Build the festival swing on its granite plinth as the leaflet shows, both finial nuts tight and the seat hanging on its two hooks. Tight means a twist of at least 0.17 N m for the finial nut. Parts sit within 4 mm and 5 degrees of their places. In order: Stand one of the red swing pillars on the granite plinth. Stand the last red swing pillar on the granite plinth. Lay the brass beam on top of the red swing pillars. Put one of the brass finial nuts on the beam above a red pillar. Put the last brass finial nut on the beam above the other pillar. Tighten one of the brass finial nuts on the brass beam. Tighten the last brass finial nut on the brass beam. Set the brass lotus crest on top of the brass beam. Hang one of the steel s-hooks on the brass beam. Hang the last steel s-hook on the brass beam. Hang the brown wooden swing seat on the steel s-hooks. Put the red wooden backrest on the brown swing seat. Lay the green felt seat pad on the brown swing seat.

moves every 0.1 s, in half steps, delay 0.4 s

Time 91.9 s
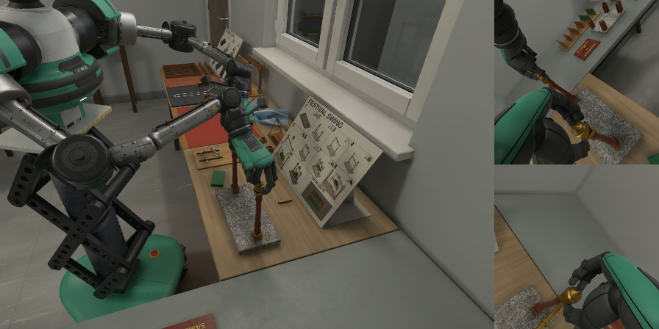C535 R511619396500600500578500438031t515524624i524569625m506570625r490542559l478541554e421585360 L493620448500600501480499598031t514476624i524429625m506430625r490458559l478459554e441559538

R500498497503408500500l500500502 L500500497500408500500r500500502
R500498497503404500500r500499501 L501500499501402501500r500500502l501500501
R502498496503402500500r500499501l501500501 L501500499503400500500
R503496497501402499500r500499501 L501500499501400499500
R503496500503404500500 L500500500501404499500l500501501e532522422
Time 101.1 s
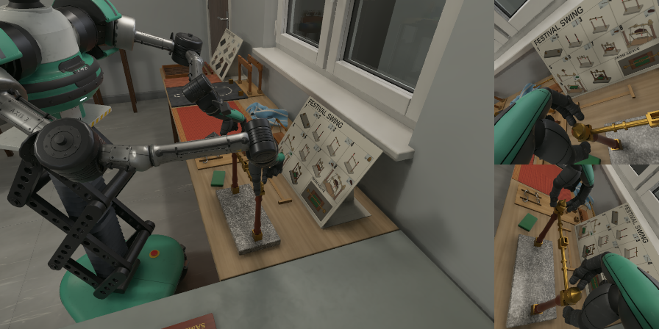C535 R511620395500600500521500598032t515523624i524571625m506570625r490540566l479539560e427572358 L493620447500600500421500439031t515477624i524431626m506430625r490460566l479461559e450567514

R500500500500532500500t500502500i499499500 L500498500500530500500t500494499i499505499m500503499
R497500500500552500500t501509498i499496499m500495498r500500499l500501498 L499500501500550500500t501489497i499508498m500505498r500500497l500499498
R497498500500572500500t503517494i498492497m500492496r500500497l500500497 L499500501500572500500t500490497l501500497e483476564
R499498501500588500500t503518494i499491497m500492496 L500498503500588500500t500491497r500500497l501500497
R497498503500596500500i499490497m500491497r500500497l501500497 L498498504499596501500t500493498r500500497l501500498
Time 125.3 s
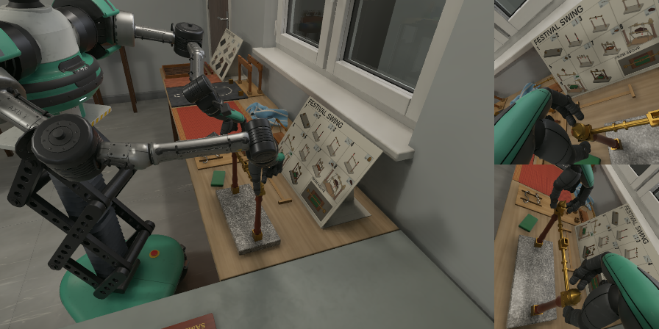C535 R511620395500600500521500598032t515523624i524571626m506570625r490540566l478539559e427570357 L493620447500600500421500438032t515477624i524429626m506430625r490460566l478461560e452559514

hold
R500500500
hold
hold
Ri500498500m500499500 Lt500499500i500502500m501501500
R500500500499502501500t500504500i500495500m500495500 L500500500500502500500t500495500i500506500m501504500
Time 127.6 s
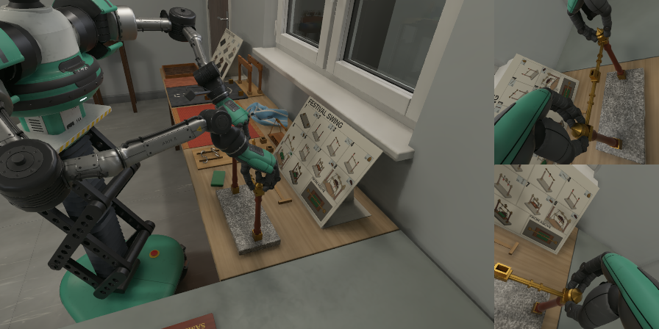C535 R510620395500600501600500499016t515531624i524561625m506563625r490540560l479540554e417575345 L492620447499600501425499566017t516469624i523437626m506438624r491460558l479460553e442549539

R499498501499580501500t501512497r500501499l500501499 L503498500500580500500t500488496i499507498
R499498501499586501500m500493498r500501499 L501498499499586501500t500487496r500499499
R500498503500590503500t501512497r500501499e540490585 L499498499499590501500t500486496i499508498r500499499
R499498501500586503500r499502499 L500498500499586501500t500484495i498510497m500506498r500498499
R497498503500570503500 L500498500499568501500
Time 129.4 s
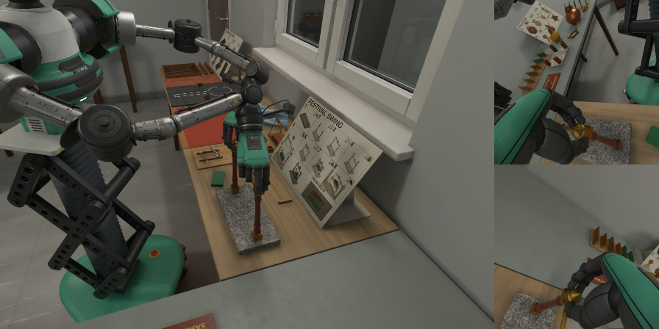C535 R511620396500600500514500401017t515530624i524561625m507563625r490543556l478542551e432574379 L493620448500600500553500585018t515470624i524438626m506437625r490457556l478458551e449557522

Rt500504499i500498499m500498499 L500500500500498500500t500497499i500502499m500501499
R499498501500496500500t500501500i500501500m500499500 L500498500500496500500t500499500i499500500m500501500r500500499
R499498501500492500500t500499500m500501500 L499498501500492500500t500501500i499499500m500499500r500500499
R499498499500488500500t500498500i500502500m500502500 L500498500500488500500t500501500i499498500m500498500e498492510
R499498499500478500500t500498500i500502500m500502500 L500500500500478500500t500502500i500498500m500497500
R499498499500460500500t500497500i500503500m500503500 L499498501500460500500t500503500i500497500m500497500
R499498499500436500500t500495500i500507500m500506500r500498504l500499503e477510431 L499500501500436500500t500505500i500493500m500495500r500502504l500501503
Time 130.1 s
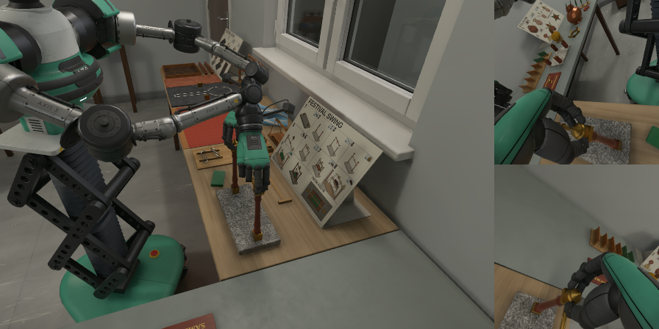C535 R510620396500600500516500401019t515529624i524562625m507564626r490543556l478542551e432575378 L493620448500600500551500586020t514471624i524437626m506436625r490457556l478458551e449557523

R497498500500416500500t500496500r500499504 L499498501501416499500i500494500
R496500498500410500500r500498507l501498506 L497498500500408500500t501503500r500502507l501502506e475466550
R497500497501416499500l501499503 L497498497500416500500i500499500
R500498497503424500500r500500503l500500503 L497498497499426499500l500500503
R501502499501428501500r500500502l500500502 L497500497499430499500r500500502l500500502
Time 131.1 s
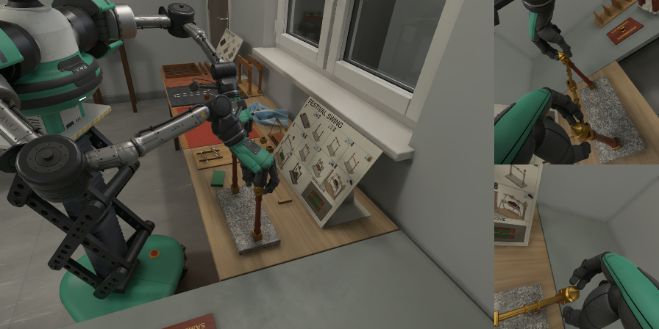C535 R510620395499600499596501472033t515523624i524571625m507571626r490541564l478540558e418577348 L492620447500600501445499583033t515477624i523429626m506430625r490459564l478460558e442547539

R504498496501404499500l500499501 L503498497501402499500
R503498497503406500500 L501500499501406499500
R503496500503406500500 L501500499501406499500
R504496502503410500500 L500500500501408501500e527518420
R503498503503426500500 L500500500501424501500
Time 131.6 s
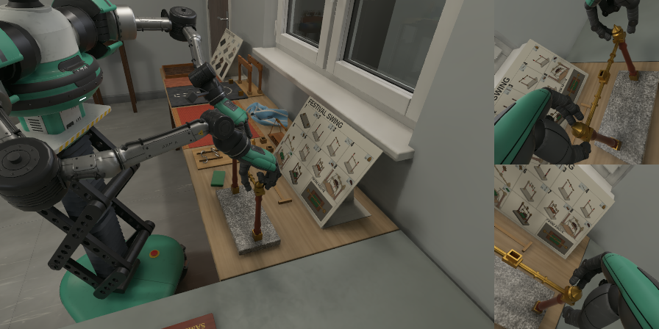C535 R510620395499600499591502541033t515523624i524571625m507571626r490541566l479540559e416572342 L492620447499600500404499527033t515477624i523430626m506430625r490459566l479461559e445550534

R501498501501448499500 L500500500503446500500
R499498501500472500500 L499502501501472501500
L497500500501490501500
hold
hold
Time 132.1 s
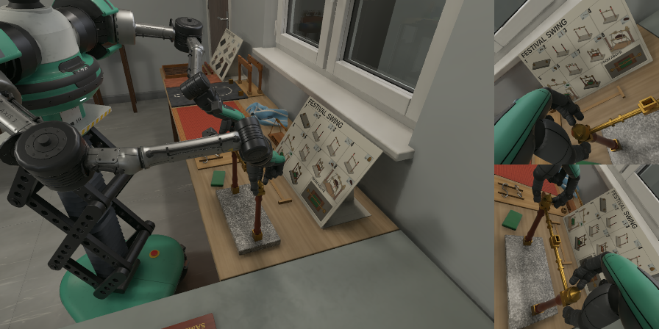C535 R511620395500600500529500596033t515523624i524571625m507571626r490541566l478539560e427569355 L493620447501600499417500445033t515477624i523430626m506430625r490459566l479461559e452557514

hold
hold
R501500499
R501502499
hold
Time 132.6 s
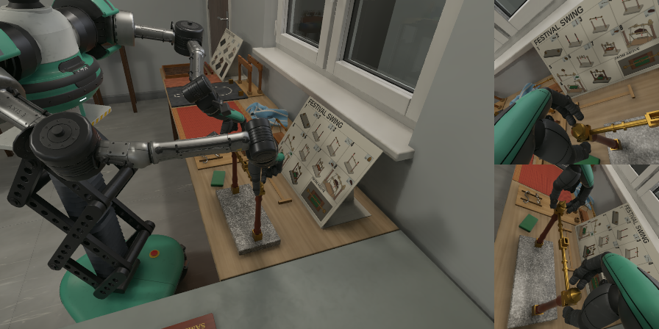C535 R511620395499600500521500598033t515523624i524571625m507571626r490541566l478539560e428569356 L493620447500600500421500438033t515477624i523430626m506430625r490459566l479461559e452557513

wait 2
Rt500505500i500495500m500494500 L500500500500502500500t500495500i500506500m500504500
R500498500500502500500
R500498500500504500500i500495500m500494500 L499498501500504500500t500495500i500506500m500504500
R500500500499506499500t500504500i500495500m500496500 L499498501500508500500t500496500i500504500m500504500
R500500500499510499500t500504500 L500500500500510500500t500498500i500501500m500501500
R499500499500516500500t500501500i500499500m500498499 L500500500500514500500t500491498i500505499m500503499r500500498l500500499
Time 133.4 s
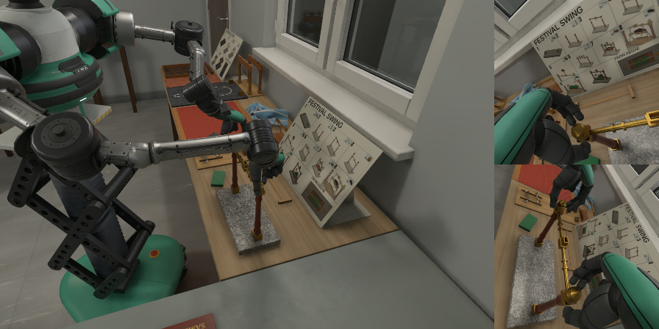C535 R511620395499600500521500598031t515523624i524570625m507570626r490541566l478539560e428569356 L493620447500600500421500439031t515477624i523431626m506430625r490459566l479461559e452557513

R499500499500532500500t501511497i499495498m499494497r500500498l501500498 L499498501500532500500t501485495i499508497m500505497r500500497l500500497
R497500500500548500500t503520493i498490496m499490495r500500497 L499498501500550500500t501489497i499507498m500504499l501500497e490482542
R499498501500558500500t503521493m499490496l501501497 L499498501500558500500t500489496i499507497m500505498r499500497
R499498501501562499500t503520493i498489497m500490496r500500497e469498458 L497498500500560500500t500486496i499508497m500506498r499500497l501499498
R499498501501562499500t503521493m500489496r500500497l501500497 L497498500500562500500t501483494i498510497m500508497l500500498
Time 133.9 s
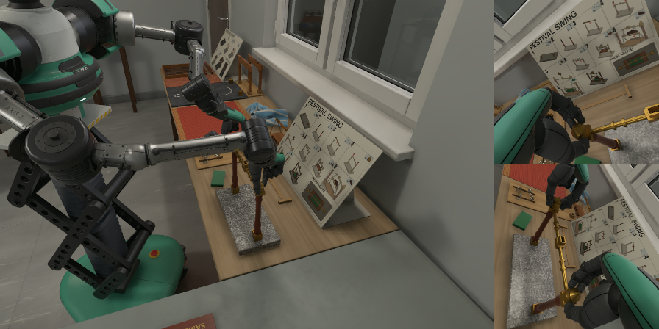C535 R511620395500600499532501595020t515529624i524564626m507563625r490541566l478539560e425570352 L493620447500600500415500448018t516470624i524437626m506435625r491459565l478461559e451556517

R497498500500562500500t503520493m500490496l500500498 L499498501500562500500t501480493i498510497m500509497r500500497l500500498
R499498501500562500500t503519494r500500497l500500498 L499498501497562500500t501478492i498512496m500510496l500500498e478484547
R499498501500562500500t503517495i499491497m499492497l500500498 L499498501497562500500t501477492r500499497l500499498
R499498501500562500500t503515496i499493498m499493498r500501497l500501498 L499498501499562501500t501479492r500499497l500499498
R499498501500564500500t503513496i499494498m500494498r500501497l500501498 L499496501500562500500t501480492i498511496m500509496l500499498
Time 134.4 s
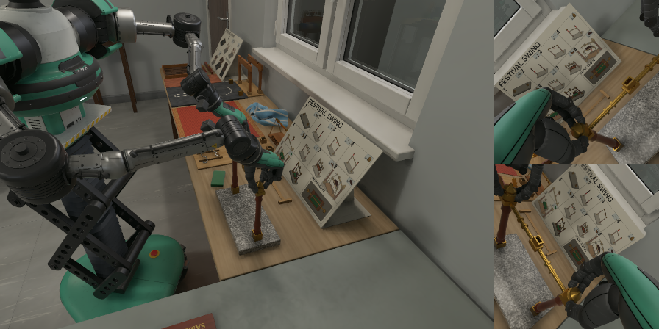C535 R511620395500600500577500564016t514531624i523562625m506562625r490540562l479539556e417571342 L493620447500600501400500500016t516469624i523438625m506437624r490460561l479460555e447553530

R499498501500564500500t502511497m500495498l500501498 L500498503500562500500t501482494i498510497m500508497r500499498
R499498501500564500500t502509497i499495498m500496498r500501498 L500498503499564501500t501483494i498509497l500499499e491484514
R499498501500562500500t502508498i499495499m500496499l500501499 L500498503499562501500m499507497r500499499
R499498501499562501500r500501499 L500498500499562501500t500484494i499509497r500499499
R499498501499564501500t502512497i499494498m500495498r500501499 L500498500499562501500t500485495
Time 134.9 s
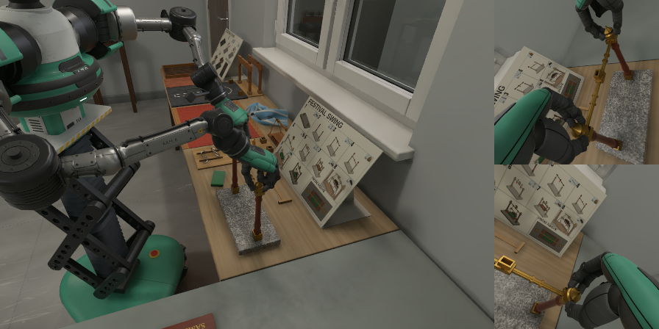C535 R511620395500600500598500518016t514531624i524563625m506562625r490541558l478540553e417572342 L492620447500600501413500550016t516468624i524439625m506437624r490459557l478459552e443550537

R499498501499564501500 L501498501499562501500t500484495
R499500501499562501500t502510497e529500549 L501498501500562500500t500482494
R499498501501562501500m500496498 L500498500500564500500
R499498501501564501500t502511497m500495498 L499498501500564500500t500480493i498511496m500509497
R499498501499564501500t502512496 L499498501500562500500
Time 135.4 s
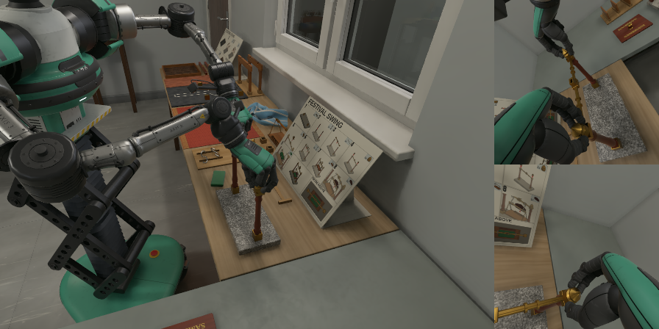C535 R511620395500600500592500461017t515530624i524563625m506562625r490542556l478542551e421575350 L492620448500600500455500589016t516469624i524438625m506437624r490457556l478458551e442548539

R499498501499562501500t502514496i499493498m499494498 L500498500500562500500
R499498501499560501500 L500498500500562500500e525508450
R499498501499556501500 L500498500501556501500t500481494i498510497
R499498501500546500500 L500496500501546501500
R497498503500526500500 L500498500500526500500
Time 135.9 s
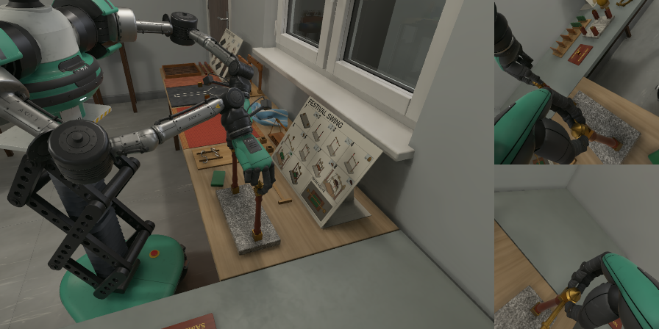C535 R511620395500600500550500413017t515530624i524563625m507562625r490543556l478542551e429575367 L493620448500600500517500599016t516469624i524439625m506437624r490457556l478458551e446555531

Lt500483494i499509497m500508497
L497498500501502499500t499485495m500507497
Lt499486496i499508498m500506498
Lt499487496
Li498507498
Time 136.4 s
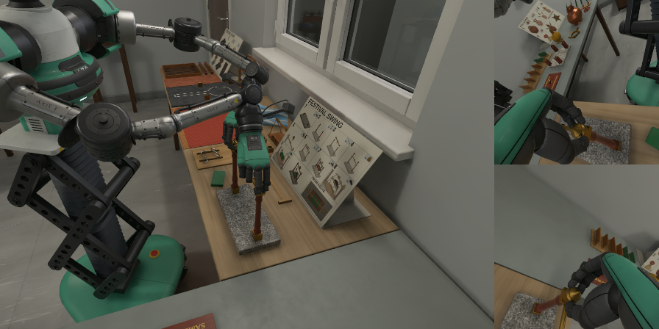C535 R511620395500600500514500401017t514531624i524563625m506562625r490543556l478542551e433573378 L493620448499600499553501585016t516469624i524439625m506437624r490457556l478458551e450556522

Rt502512497 Lt499488496i499506498m500505498
R499496501 Lt499489497
Lt500490497i499505498
Lt500489497
hold
Rt502511497m500495498 Lt500487496i499506498
Rt501506499i499497499m500497499 L500498500500498500500t500493498i500503499m500503499
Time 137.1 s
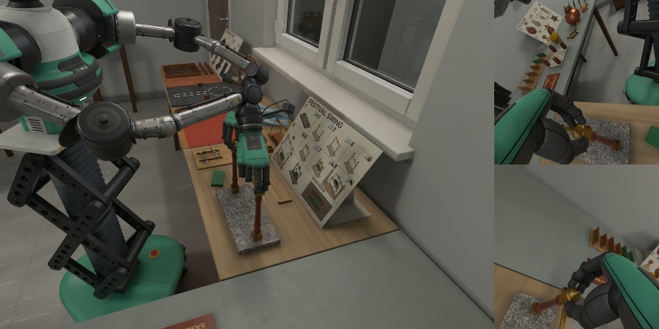C535 R510620396500600500514500401017t514531624i524563625m506562625r490543556l478542551e433573378 L493620448500600500553500585017t515469624i524439625m506437624r490457556l478458551e450556522

R499498501500496500500t500501500i500499500m500499500 L500498500500496500500t500501500i500501500m500501500
R499498501500492500500t500499500i500501500m500501500 L499498501500492500500i500499500m500499500
R497498500500490500500t500498500i500502500m500502500 L499498501500488500500t500501500i500498500m500498500
R499498499500478500500t500498500i500502500m500502500e494502470 L500498500500476500500t500502500i500497500m500497500
R499498499500458500500t500497500i500502500m500503500 L499498499500458500500t500503500i500497500m500497500
R500498500500436500500t500495500i500505500m500507500r500500503l501498502 L497500500501436499500t500505500i500493500m500495500r500500503l501502502e478482553
R499500499501412501500r500499504l501497503 L497498500501414499500r500501503l500501503
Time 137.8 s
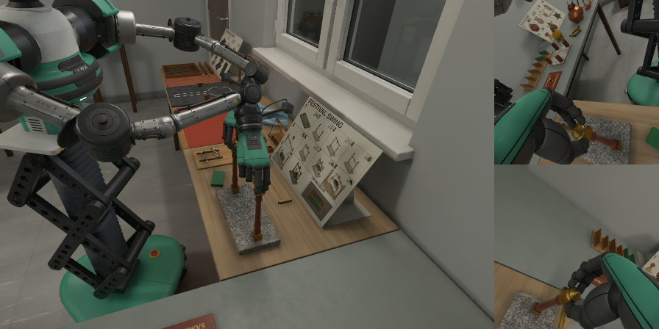C535 R510620396500600500519500402020t514529624i524565625m506563626r490543556l478542551e432573377 L493620448500600500548500588020t515471624i524437625m506435625r490457556l478458551e449556524

R499500499501408501500r500498507l500498505 L497498500500408500500t500503500r500502507l501502506e477458549
R497500497501418499500t501499500l500499504 L499498499499418499500r500501504l500500504
R499500499501428499500r500500504 L499498499499430499500r500500504l500500502
R501500499501434499500r500500502l501500502e474490448 L499500499497434500500r500500502l500500502e497460506
R501498499503436500500r500500502 L499500499499436501500r500500502
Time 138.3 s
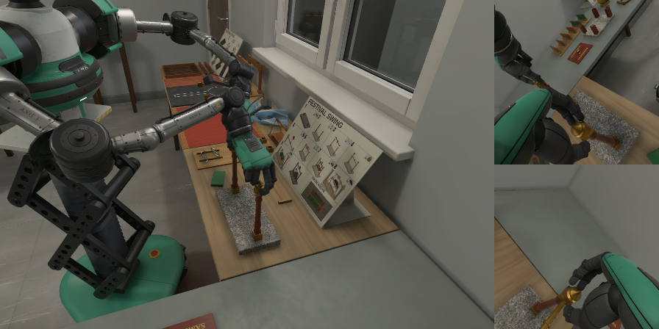C535 R510620396499600500568500426031t514524624i524570625m506570626r490542559l479539553e428575363 L493620448500600501496499600031t515476624i524430625m506430625r490458559l478459553e445553534

R501498499501438501500l501500502 L499500499500436500500r500500502
R501498499501436499500r500500502l500500502 L499500499500434500500r500500502l500500501
R501498499501426499500 L500498497500426500500e512512481
R501500499501416501500e488478475 L501498499501414499500r500501501
R503498497503410500500 L503498497501408499500
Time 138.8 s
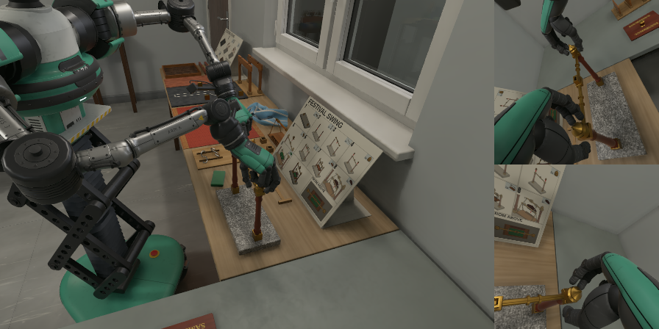C535 R510620395499600500598501482033t515523624i524571626m506571626r490541565l479539558e420573347 L492620448499600500437499578033t515477624i524429625m506429625r490459564l478460558e443542538

R504498496503410500500 L503500497500408500500l501501501e531514442
R503498497501412499500 L501500499500410500500
R501498499501410499500 L500500500503408500500
R501498501503412500500 L499502501503412500500e525518423
R501498501501430501500 L500500500503430500500
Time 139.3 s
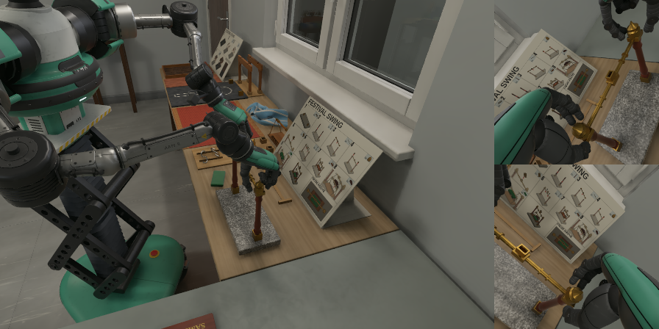C535 R510620395499600499580501560033t515523624i524571626m506571626r490541566l479539559e418569342 L493620447500600499400500506033t515477624i524429625m506429625r490460566l478460559e448546529

R501498501500452500500 L500500500501452501500
R499498501500476500500 L497500500501476501500
L497498500501492501500
hold
hold
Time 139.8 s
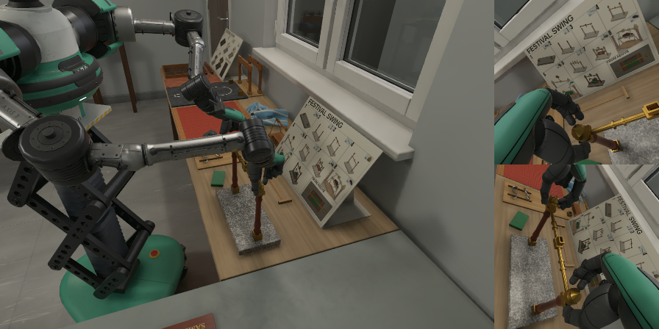C535 R511620395500600500524500597033t515523624i524571626m506571626r490541566l479539560e427568355 L493620447501600499419500441033t515477624i524429625m506429625r490460566l479461560e453551513

hold
hold
R501502499
R501502499
hold
hold
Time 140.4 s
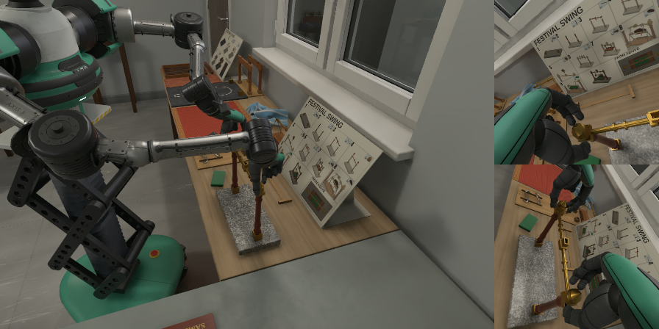C535 R511620395500600500521500598033t515523624i524571626m506571626r490541566l479539560e428567356 L493620447500600500421500439033t515477624i524429625m506429625r490460566l479461560e453551512

Rt500504500i499495500m500495500 L500500500500502500500t500497500i500503500m501503500
R500500500500502500500t500505500m500494500 Lt500495500i500505500m501504500
R500500500500504500500i500494500m500494500 L500500500500504500500
R500500500500506500500t500504500i500495500m501495500 L500500500500506500500t500496500i500505500m500504500
R499498501500510500500t500504500 L499500501500510500500t500496500i500504500m500504500
R499498501500516500500t500507498i499496499m500496498r500500499 L499498501500516500500m500504500
R499500499499532499500t501517495i499492497m499492496r500500497l500501498 L500498500500532500500t500495499m500501500
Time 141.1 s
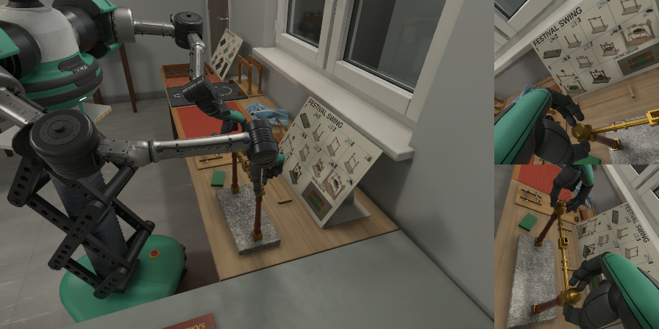C535 R511620395500600500522500598026t515526624i524567626m506567626r490541566l479539560e428567356 L493620447500600500421500439028t515475624i524432625m506431625r490460566l479461560e453551512

R499500499499548499500t503522492i498490496m499489495l501500497 L499500499500548500500t501485495i498507497m499505497r500500497l500500498e491484538
R497498500500558500500t503519494i499491497m500491496r500500497l501501497e467502452 L499500501499558499500t502476491i498512496m499510496
R499498501501562499500t503519494i499490497m500490496r500500497l501501497 L499498501499560499500r500500497l501500497
R499498501501562499500 L499498501500562500500t501477491i498512496m500510496r500500497l501499497
R499498501500562500500t503518494i498491497r500500497l500500498 L500498500500562500500t501476491i497513496m500512495r500500497
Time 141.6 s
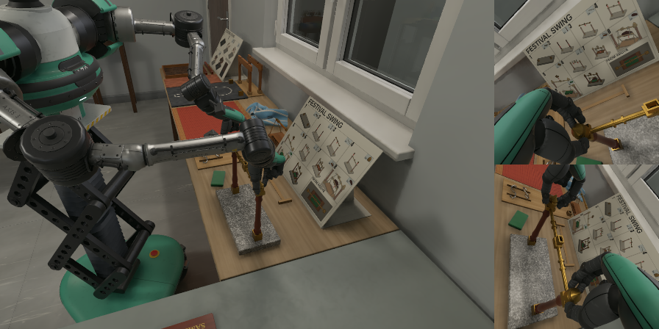C535 R511620395500600499541501591017t514531624i524562625m506563625r490541565l479539558e423569349 L493620447500600500410500456019t515470624i524436625m506436625r490460566l479461560e452549518

R499498501500562500500t504516495i498492498m499491497r500500497l500500498 L499498501499562501500t501477491r500500497l500500498e478484547
R499498501500562500500t504515496i498493498m499492497l500500498 L499498501499562501500t501478492i498512496m500511496r500500497l500500498
R497498500500564500500t504514496i498493498r499501497l500501498 L500498500499562501500t500480493i499511496m500509496l500500498
R499498501500564500500t503512497i498494498m500494498l500501498 L499498501499562501500t499482494i499510497m501508497r500499497l500499498
R499498501500562500500t503511497 L499498501497562500500t499484495i498508498m501507498l500499498e486486521
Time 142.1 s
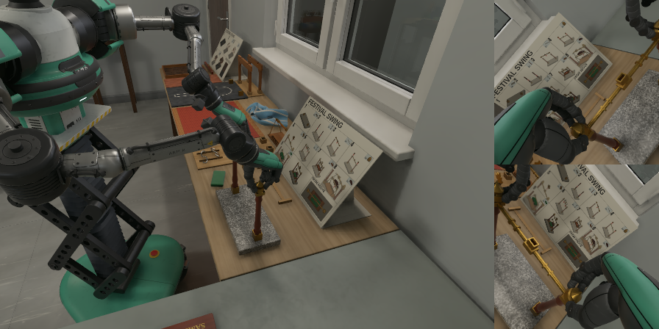C535 R511620395500600499580500560016t514531624i525562625m506562625r490541561l479540555e418569342 L493620447500600501400500506015t516468623i524438625m505437624r490460561l479460555e448547528

R499498501501562501500t503510497i499495498m500495498r500501499l500501499 L500500500500562500500t498485495i498507498m501506498
R499498501500564503500t504509498r500501499e523502528 L499500501500562500500t498487496i498506498m500505498r499499499l500499499
R499498501499564501500t504508498i499495499m500495498 L499500501500564500500t497488496i499506498m500504498
R499498501499564501500t505509498r500501499 L501498501500564500500t496489497r499498499l500499499
R499498501499560501500t505510497 L500498500499560501500t495488496i499507498
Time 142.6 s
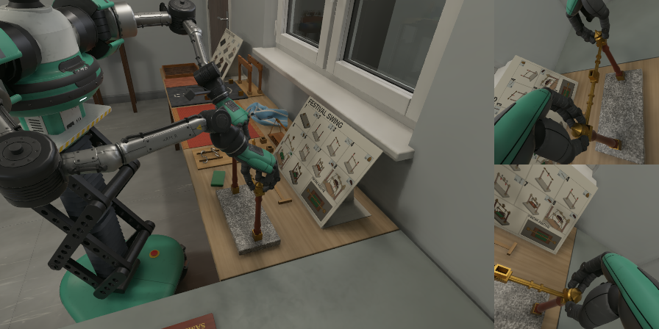C535 R511620395500600500600500507017t514531624i524562625m506562625r490542557l478541552e417570342 L492620447500600500420500560016t516469624i524438625m506437624r491459557l479460552e443543537

R499498501499546501500 L499498499499546501500t494485495i499508497m500505498
R497498503499532501500t506508498 L499498501500532500500i499507498
R497498503500524503500t506507498 L500498500500524500500t494484495m500506498
R499498499500496500500i499494498 L499498499500496500500
hold
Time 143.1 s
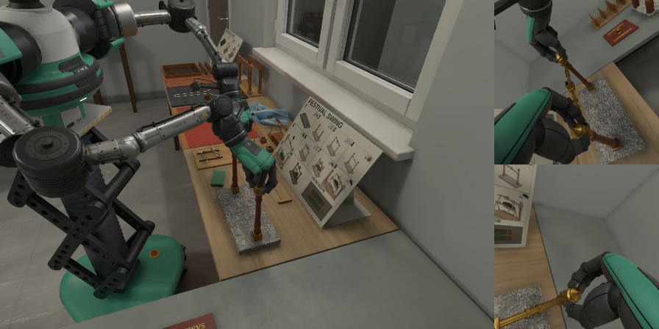C535 R511620395500600500588500452017t513531624i524563626m506563625r490543556l478542551e423572351 L493620447500600500464500593016t518469624i523438625m506437624r490458556l478458551e443543537

hold
hold
hold
Rt504510498i498492498 Lt494482493i499507498m500508497
Rt504512497i498491497m500493497 Lt495475489i499511496m500511495
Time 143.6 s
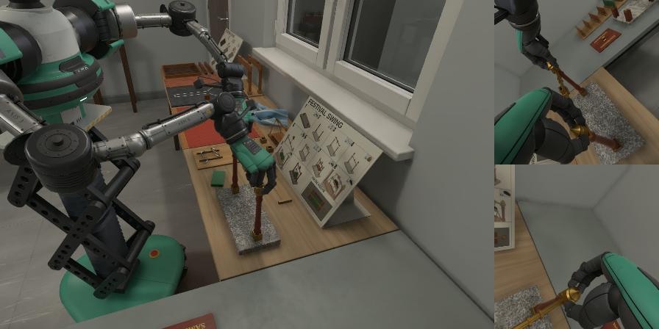C535 R511620395501600500582499443017t515531624i524564626m506563625r490543556l478542551e424573353 L492620447500600500474500596015t517468624i523439625m506437624r490457556l478458551e444545537

L500500500500502500500t495474489
L500498500500512500500t495473489i498512496m500513495
Rt504510497m500494498 L500498500500524500500i498510497
L500498500501528499500m500514494
L500500500501530499500
L500500500500530500500
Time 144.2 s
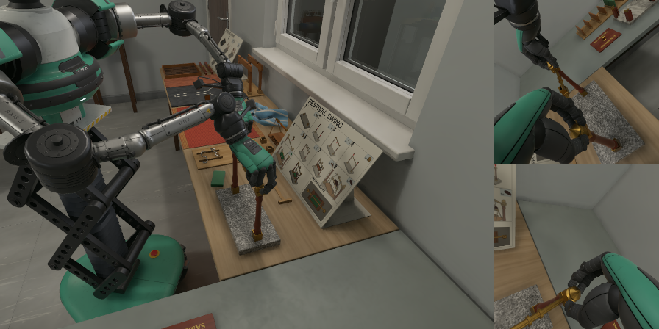C535 R511620395500600500582500443017t515531624i524564626m506563625r490543556l478542551e424573353 L492621447500600500474500597013t517467624i524441624m506437624r490457556l478458551e444546537

L500500500500528500500
L501500499501522501500t492474488
L500500497501516501500
L499500499500512500500e508498488
R500500500 L500500500500500500500
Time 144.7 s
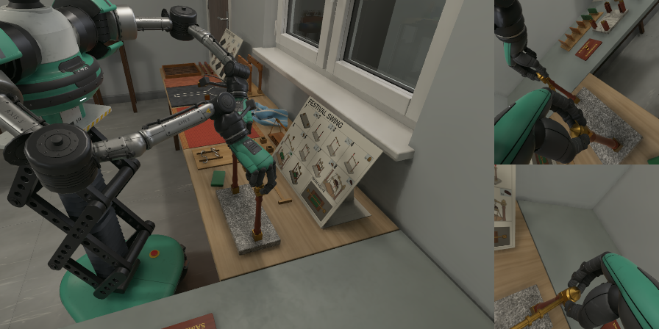C535 R511620395500600500582500443017t515531624i524563626m506563625r490543556l478542551e424573353 L492620447500600499499501600012t519467624i525442625m505437625r490457556l478458551e445550534

Lt490474488i497509496
hold
hold
Lt489474489
Rt504513496m500493497
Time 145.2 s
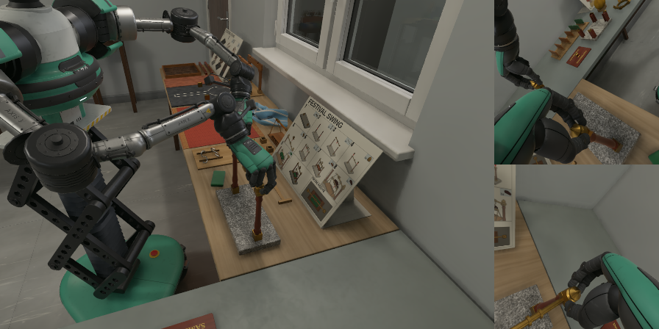C535 R511620395500600500582500443017t515531624i524563626m506563625r490543556l478542551e424572353 L493621448500600499507501600012t519467624i525442625m505437625r490457556l478458551e445550533

Rt505521492i498486495m499489495r500500501
Rt505527490i497483494m499486494
R499498501500510500500r499500500
R499498501500522500500r500500499
R500498500500526500500
R500498500500528500500t507526490
R499498501500530500500
R499500499501530501500
